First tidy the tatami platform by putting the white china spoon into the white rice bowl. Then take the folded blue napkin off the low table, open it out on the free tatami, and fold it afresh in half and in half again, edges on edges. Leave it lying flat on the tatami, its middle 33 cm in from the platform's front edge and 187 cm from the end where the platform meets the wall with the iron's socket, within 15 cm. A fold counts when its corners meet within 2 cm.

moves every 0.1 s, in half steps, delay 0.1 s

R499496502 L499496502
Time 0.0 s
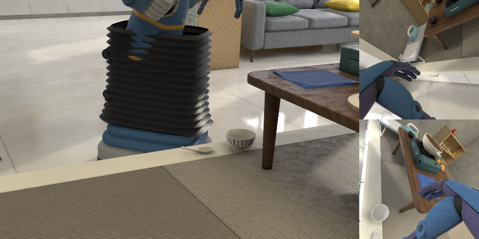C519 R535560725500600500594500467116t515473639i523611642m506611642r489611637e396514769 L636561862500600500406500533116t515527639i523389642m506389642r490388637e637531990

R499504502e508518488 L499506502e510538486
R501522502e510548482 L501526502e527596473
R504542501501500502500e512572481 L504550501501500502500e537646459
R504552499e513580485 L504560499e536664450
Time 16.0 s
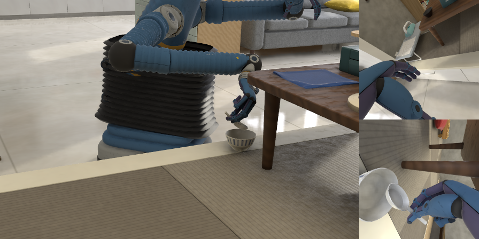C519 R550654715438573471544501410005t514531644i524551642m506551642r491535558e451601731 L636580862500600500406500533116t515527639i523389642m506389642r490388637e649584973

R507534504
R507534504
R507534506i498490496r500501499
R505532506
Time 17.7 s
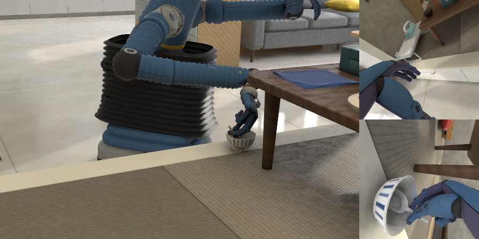C519 R553668716438573471544501410009t515530644i525553643m507553643r491536557e454608731 L636580862500600500406500533116t515527639i523389642m506389642r490388637e649584973

Rt500493500i499507499m500505500r500498506
Rt500495500i499504500r500496508
Rt500499500r500496508
Ri500499500r500498506
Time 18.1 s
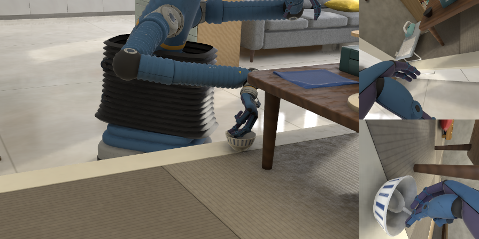C519 R553668716438573471544501410020t514524644i524560642m507558642r491533563e454608731 L636580862500600500406500533116t515527639i523389642m506389642r490388637e649584973

Rr500500504
Rr500500503
hold
hold
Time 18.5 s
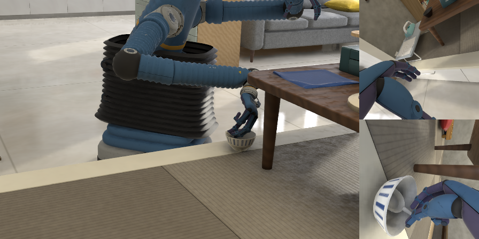C519 R553668716438573471544501410020t515524644i524559642m507559642r491531570e454608731 L636580862500600500406500533116t515527639i523389642m506389642r490388637e649584973

R496484499501502496500
R494470498503504490500
R489448497506506481500
R485432495509508471500
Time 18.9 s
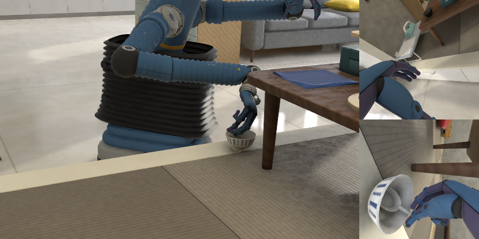C519 R552665716441576473542500409020t515524644i524559642m507559642r491531570e452606731 L636580862500600500406500533116t515527639i523389642m506389642r490388637e649584973

R481420492510512467500
R481420492512512468500
R483422493512512468500
R483424493510510467500e445424523
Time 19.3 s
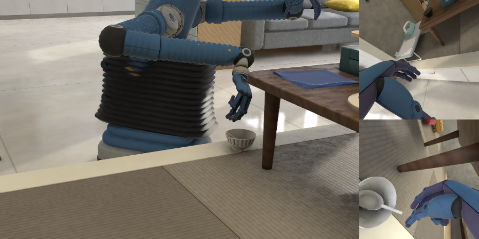C519 R550650715458589483535498406020t515524644i524559642m507559642r491531570e442587733 L636580862500600500405500533116t515527639i523389642m506389642r490388637e649584974

R487440496508508475500e461448519
R490460497505506485500
R496482499
R498490499 L499496502
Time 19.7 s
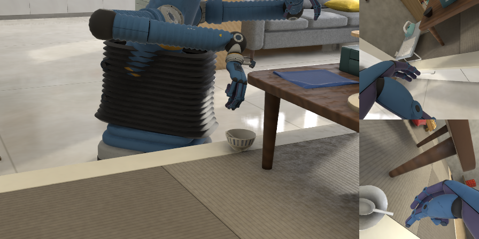C519 R548640714472595489529498404020t515524644i524559642m507559642r491531570e433573738 L636580862500600500406500533116t515527639i523389642m506389642r490388637e649585973

R499494502501500498500
hold
R497496503500500500500
Rt500499500i500502501m500499500
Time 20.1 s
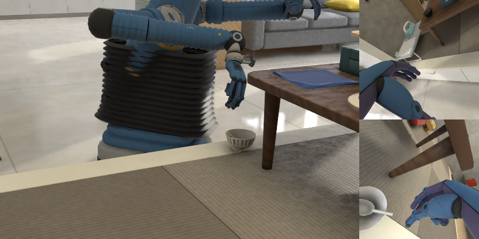C519 R548640714473596490529498404020t515524644i524559642m507559642r491531570e432572738 L636580862500600500406500533116t515527639i523389642m506389642r490388637e649584973

R499496502t500488501i500515503m499492494
Rt500471501i498534504m498480472
Rt501459496i495543500m499479455
Rt501467495i495534497m500489454
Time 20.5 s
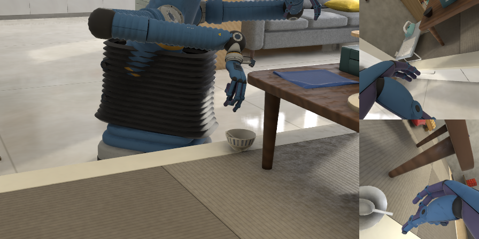C519 R548640714472595490529498404044t515504646i523585646m505542621r491531570e432573738 L636580862500600500406500533116t515527639i523389642m506389642r490388637e649585973

Rt500476493i493518496m502496470
Ri496506498m501499487
Rt500494498m501499495
hold
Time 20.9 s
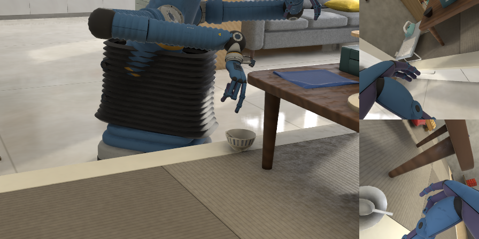C519 R548640714472595490529498404084t515474639i515611642m506534582r491531570e432573738 L636580862500600500406500533116t515527639i523389642m506389642r490388637e649584973

hold
R498480501501502498500t500507503i500497500
R498460501499508498500t500511503i500494500
R498426499497514495500t500513502i500491500
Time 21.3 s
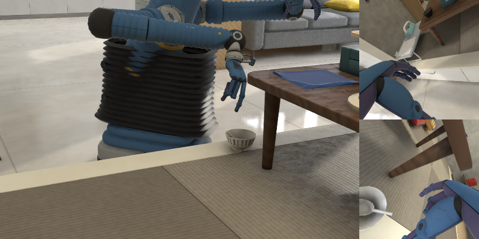C519 R548638714473596490528498404079t515477640i515608642m507534581r491531570e431572738 L636580862500600500406500533116t515527639i523389642m506389642r490388637e649585973

R500402500498520491500t500509503i500490500
R498386501497522491500t500511500i500490500
R498384501497522491500t500511500i500490500
R498384499497524491500t500510498i500490500
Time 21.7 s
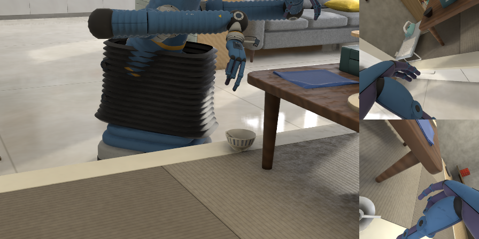C519 R548618714477597492514495401057t515493644i515595642m507534581r491531570e432573738 L636580862500600500406500533116t515527639i523389642m506389642r490388637e649584973

R500390500498522491500i500490500
R501422498497516495500t500502500i500490500
R503454497499510498500i500489500e533526487
R504472495498506499500t500505499i500494500e519502493
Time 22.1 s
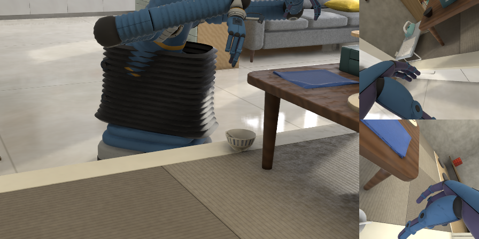C519 R548600713482598493500493400045t515498643i515582642m507534581r491531570e437579735 L636580862500600500406500533116t515527639i523389642m506389642r490388637e649584973

R502474494498506499500t500506501i500495500e516488496
R501474496499506498500i500496500e509484498
R503474497499506496500t500504501e511484499
R504474495t499504500e513480500
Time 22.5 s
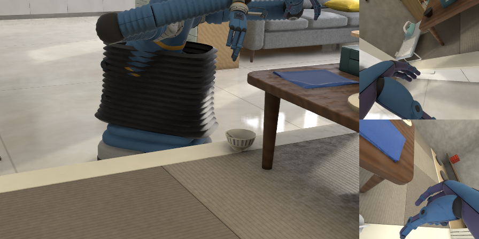C519 R549595712483598493495492400037t516503644i515574642m507535581r491531570e439576735 L636580862500600500406500533116t515527639i523389642m506389642r490388637e649584973

R504476495501504498500e508470502
R502472494499506498500t499504500e505456506
R511466485499510496500t500502500i500498499m500499500e506414514
R527456466500514494500t499500500i499500500e517368526
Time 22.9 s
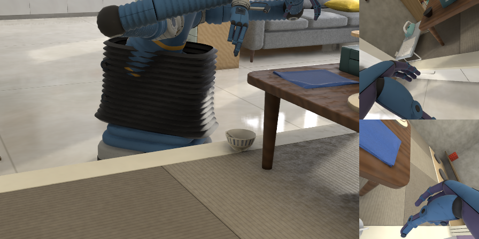C519 R551590710485599494491493401034t515506644i515574642m507535580r491531570e440570736 L636580862500600500406500533116t515527639i523389642m506389642r490388637e649585973

R539452453500518492500t499500500e533346535
R552464438501518490500t499505501i500497500m500499498r500501499e558356536
R563474423501516490500m500499496r500501497e576394525
R567488416501514490500m500500496r500500496e589438508
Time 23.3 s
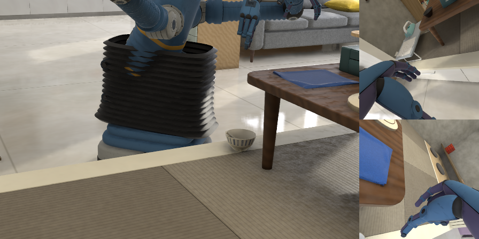C519 R561583699489599497478494403031t515507644i515571642m507535580r491532570e446541742 L636580862500600500406500533116t515527639i523389642m506389642r490388637e649584974

R568498412500514492500t500500499i500503500m500499501r500499502
R566500413500514492500
R565498415498514491500r500500503
R567500416498514491500t499500500
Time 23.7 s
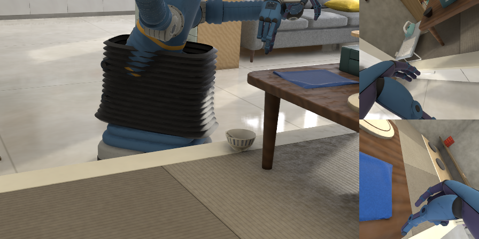C519 R576583680494600500468498405031t516509644i515573642m506536579r491531570e465530744 L636580862500600500406500533116t515527639i523389642m506389642r490388637e649584973

R568504414500512492500
R567512416502510492500
R565522415502508492500
R562530419502506492500m500499501
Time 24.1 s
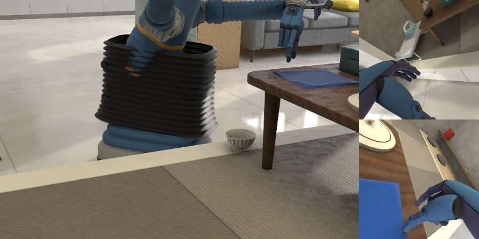C519 R591585663498600502460501408032t516508644i515573642m506535579r491531571e488529744 L637580862500600500406500533116t515527639i523389642m506389642r490388637e649584973

R557536423502504494500
R542530444501502496500
R525520466501500496500e562546496
R507504483
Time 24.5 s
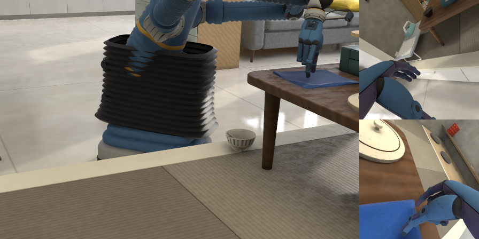C519 R602593649501600506458506409032t516508644i515573642m506535579r491531571e510536744 L637580862500600500406500533116t515527639i523389642m506389642r490388637e649584973

hold
hold
L499498502
hold
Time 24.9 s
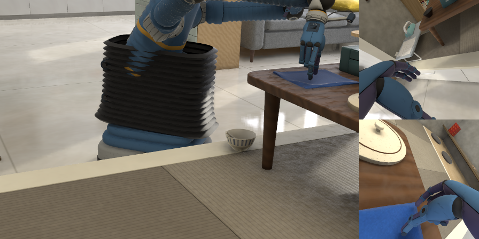C519 R603594648502600505458506409032t516508644i515573642m506535579r491531571e512539744 L636580862500600500406500533116t515527639i523389642m506389642r490388637e649584973

hold
hold
R497494503
hold
R497494503
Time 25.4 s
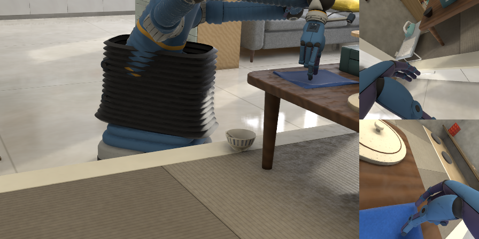C519 R603594647502600505458506409032t516508644i515573642m506535579r491531571e512539744 L636580862500600500406500533116t515527639i523389642m506389642r490388637e649584973

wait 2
R497498503
R499502504
R499510504
R499516504
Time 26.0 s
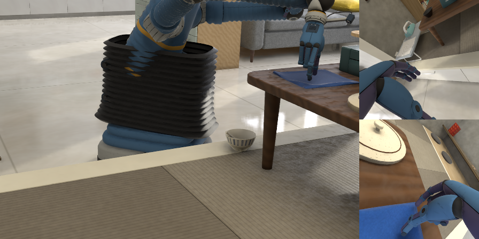C519 R602594647502600505458506409032t516508644i515573642m506535579r491531571e511539743 L636580862500600500406500533116t515527639i523389642m506389642r490388637e649584973

R498520501
R498518501
R499512504
R499504504
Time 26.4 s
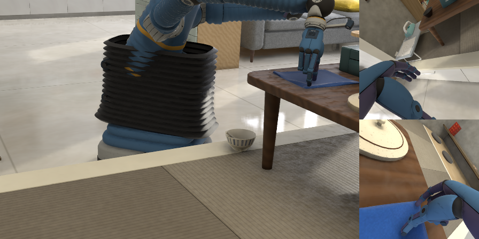C519 R602599647502600505458506409032t516508644i515573642m506535579r491531571e511540743 L636580862500600500406500533116t515527639i523389642m506389642r490388637e649584973

R499504504i500501501
hold
Ri500501501
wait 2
R499500504t499504500i500498501
Rt499505500i500496500
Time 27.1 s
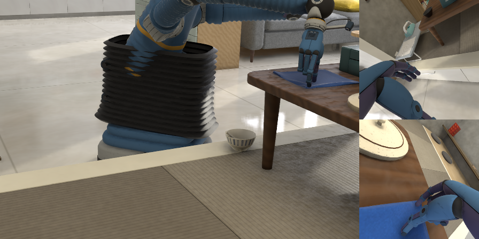C519 R603600647502600504458505409032t516508644i515573642m506535579r491531571e511540742 L636580862500600500406500533116t515527639i523389642m506389642r490388637e649584973

Rt499505500
R499498504t499505500i500496500
Rt499505500i500497501
Rt499505500i500497501
Rt498505500i500496500
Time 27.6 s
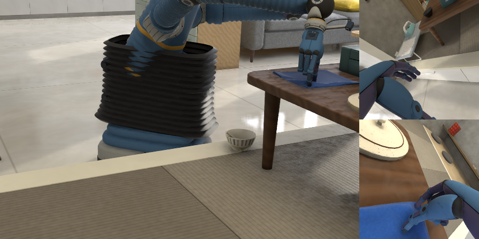C519 R603599647502600505458505409023t516514644i515568642m506536580r491531571e511540743 L636580862500600500406500533116t515527639i523389642m506389642r490388637e649584973

Rt498505500i500495500
Rt498505500i500495500
Rt499505500i500496500
Rt499505500i500496500
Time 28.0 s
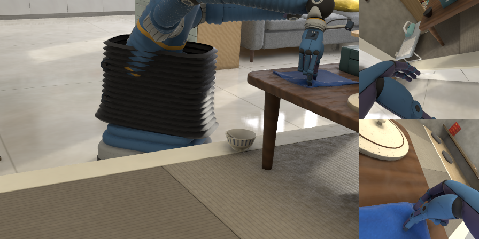C519 R603599648502600505458506409018t516517644i515563642m506536580r491531571e511540743 L636580862500600500406500533116t515527639i523389642m506389642r490388637e649584973

Rt499505500i500496500
Rt499505500i500496500
Rt499505500i500496500
Rt499505500i500496500
Ri500496500
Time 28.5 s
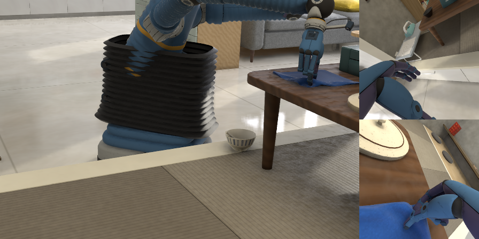C519 R603599648502600505458506409013t516519644i515558642m506536579r491531571e511540742 L636580862500600500406500533116t515527639i523389642m506389642r490388637e649584973

Rt499505500i500496500
Ri500496500
Rt499505500i500496500
Ri500496500
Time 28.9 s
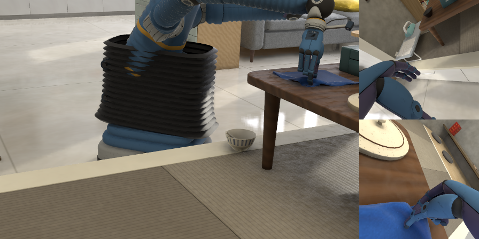C519 R603599648502600505458506409009t516521644i515554642m506536580r491531571e511540742 L636580862500600500406500533116t515527639i523389642m506389642r490388637e649584973

Rt499505500i500495500
Ri500495500
Ri500495500
Rt499505500i500495500
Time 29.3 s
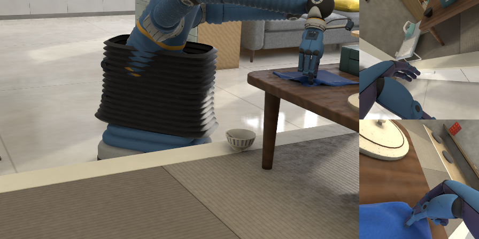C519 R603599648502600505458506409005t516522644i515548642m506536580r491531571e511540742 L636580862500600500406500533116t515527639i523389642m506389642r490388637e649584973

Rt498505500i500495500
Ri500495500
hold
Rt499505500
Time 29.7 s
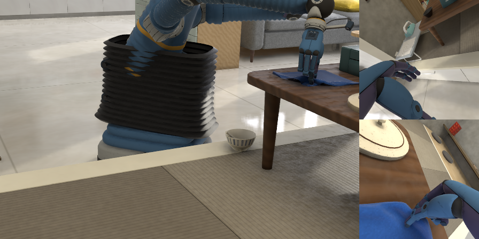C519 R603599648502600505458506409001t516523644i515543643m506536580r491531571e511540742 L636580862500600500406500533116t515527639i523389642m506389642r490388637e649584973

R494488505496500499500
R489472507492500498500
R482438511483498493500
R474404517474498488500t499505500
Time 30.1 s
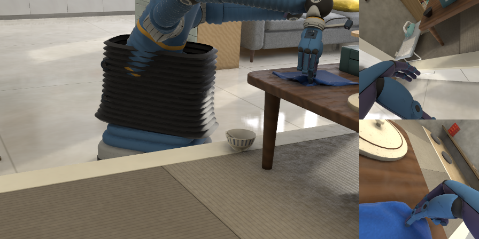C519 R602598648503600503458504409000t516524645i515543643m506536580r491531571e508539742 L637580862500600500406500533116t515527639i523389642m506389642r490388637e649584973

R467390519471498485500
R467390519469498484500
R461398518471498487500
R457398518470496489500
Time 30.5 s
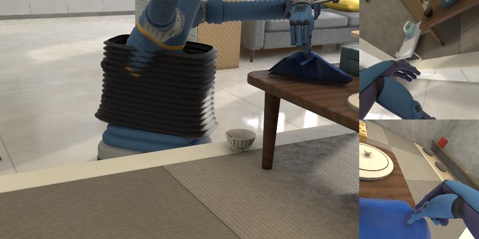C519 R596577650513598483459490409000t516525645i515543643m506536580r491531571e490530743 L636580862500600500405500533116t515527639i523389642m506389642r490388637e649584974

R442406518470498489500t499500500
R427416520471498491500t499504500i501494497m500499500r500500499
R413436518475498494500t499506500i502492496m500499496r500500496
R407454518478498497500m500500496
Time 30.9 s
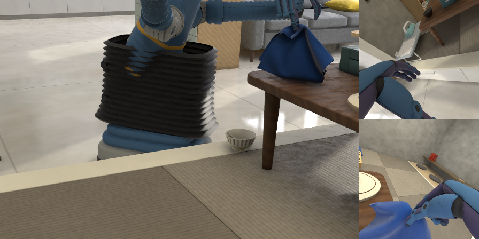C519 R585558652521590463460473413000t516524645i515542643m506535580r491531570e469528744 L636580862500600500406500533116t515527639i523389642m506389642r490388637e649584973

R407474516483500501500m501500496r500500496e412560486
R412490513487502502500m501500496r500501496
R417500511490502505500
R426502509492502506500m500500496r500501497
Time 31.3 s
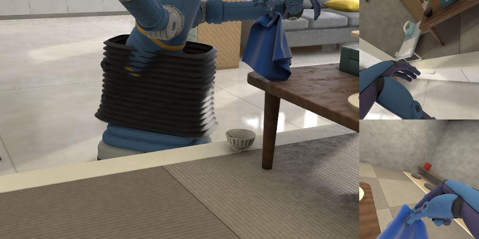C519 R566552654523584451460462417000t517524645i516542643m506536577r491532565e448540742 L636580862500600500406500533116t515527639i523389642m506389642r490388637e649585973

R433504509494502505500r500502498
R439506509494500505500m500500496e456544499
R439508509494500505500m501500496e454506515
R434506511494502507500e446464534
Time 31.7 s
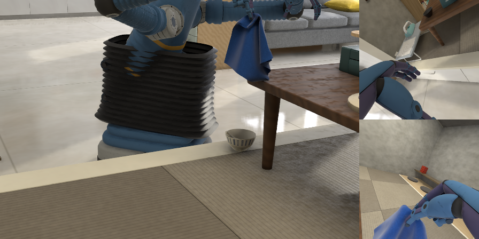C519 R552553656520582446461456419000t516524645i516542643m506536575r491534562e436553741 L636580862500600500406500533116t515527639i523389642m506389642r490388637e649585973

R429508512496502507500e442448545
R422514516496502505500m500499497e438458546
R414526522496502505500e431472548
R409536531496502505500e426478553
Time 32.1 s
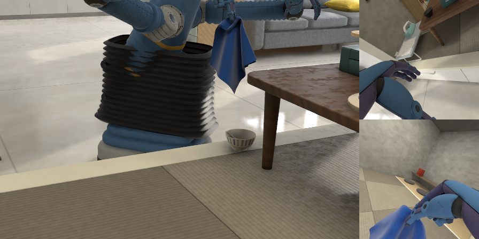C519 R538556658517580442462451421000t516524645i516542643m507536574r491534562e422544750 L636580862500600500406500533116t515527639i523389642m506389642r490388637e649585974

R414548543496502505500m500499497e431480556
R427558553498500506500e441484551
R442566560503500505500e454488542
R455568566
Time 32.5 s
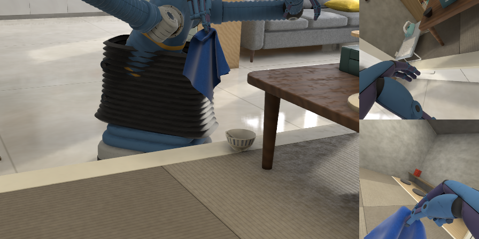C519 R520567666514579440463448423000t516524645i516542643m506536573r491534562e406539763 L636580862500600500406500533116t515527639i523389642m506389642r490388637e649585973

R469576568505502504500
R479578571507500504500
R483576570508500502500
R485576571508500502500
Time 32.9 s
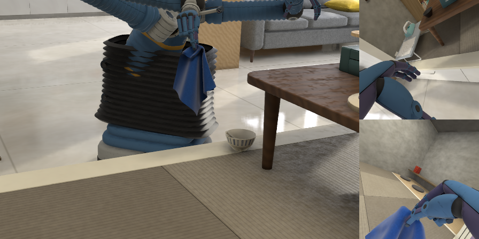C519 R513583679512580442464449422000t516524645i516542643m506536573r491534562e398538771 L636580862500600500406500533116t515527639i523389642m506389642r490388637e649585973

R487578571508500502500
R487578571508500502500
R487576571508502500500
R487566563
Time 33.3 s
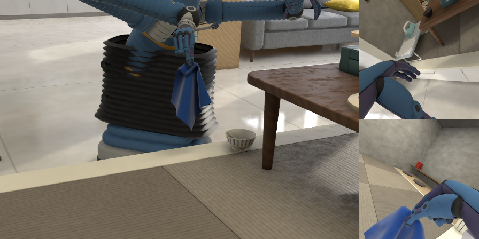C519 R510601694511583446465452419000t516524645i516542643m506536573r491534562e395538773 L636580862500600500406500533116t515527639i523389642m506389642r490388637e649585973

R492546546504500501500
R496524526504500501500
R497508511
hold
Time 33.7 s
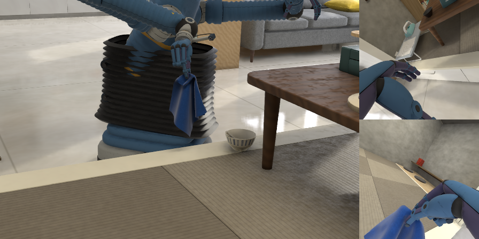C519 R508612704511585448465454418000t516524645i516542643m506536573r491534562e395539773 L636580862500600500406500533116t515527639i523389642m506389642r490388637e649585973

R499494502
hold
hold
hold
